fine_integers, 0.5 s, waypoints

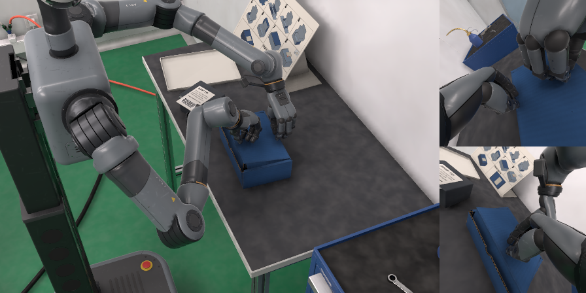R 497 -21 118, 4 2 -100, 88 47 5, 5, tips 17 36 123, 24 58 125, 6 57 125, -14 58 121. L 614 -18 97, -5 -1 -100, -17 99 0, 6, tips 17 -36 124, 25 -60 126, 6 -58 125, -13 -40 67. Base. Camera 51 -1138 1271, 22 67 -70, 94 -33 -2
49709,-2112,11763,15977,26773,653,476,1744,3622,12345,2444,5759,12485,560,5737,12473,-1356,5796,12079,61429,-1847,9678,2635,-30777,111,630,1680,-3635,12411,2469,-6045,12562,560,-5784,12467,-1311,-4024,6653,0,0,0

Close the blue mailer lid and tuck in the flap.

49424,-2122,10472,16065,26929,146,744,1729,3389,12448,2442,5767,12510,560,5724,12462,-1399,5822,12081,61399,-1869,9376,2639,-30766,96,825,1679,-3507,12318,2465,-6106,12578,560,-5721,12481,-1313,-4024,6664,1,0,0
